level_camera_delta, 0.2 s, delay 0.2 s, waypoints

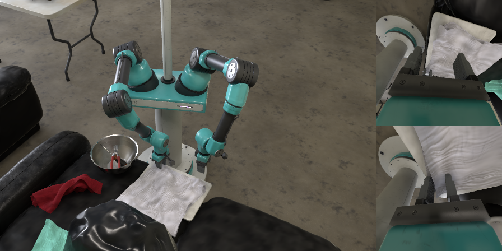R -136 1528 1302, -2 100 -2, -60 -2 -80, 27. L 98 1378 1171, -1 100 -1, -40 -1 -92, 70. Camera 2057, 1 69 73, 100 -1 0

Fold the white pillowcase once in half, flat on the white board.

R496501493500500500479 L500500500500499499500
